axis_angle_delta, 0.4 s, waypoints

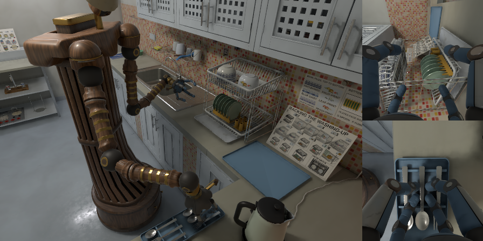R 746 -509 28, 24 24 -94, 4 -97 -24, 24, tips 0 -22 178, 22 0 178, 0 22 179, -22 0 179. L 472 402 211, 84 -54 -10, -44 -56 -70, 129, tips 0 74 179, 74 0 179, 0 -75 179, -74 0 179. Base. Camera 799 -1179 980, -20 82 -54, 97 24 0

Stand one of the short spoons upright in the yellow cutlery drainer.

right position: 0.0 0.1 -0.3; rotation: 0.33 0.16 0.93 0.9; gripper: 1.9; thumb: 0.0 0.3 0.0; index: -0.3 0.0 0.0; middle: 0.0 -0.4 0.0; ring: 0.4 0.1 0.0
left position: 0.0 0.1 -0.1; rotation: -0.44 0.03 -0.90 0.2; gripper: 13.0; thumb: 0.0 0.0 0.0; index: 0.1 0.0 0.0; middle: 0.0 0.0 0.0; ring: -0.1 0.0 0.0
base: 0.0 0.0 0.0
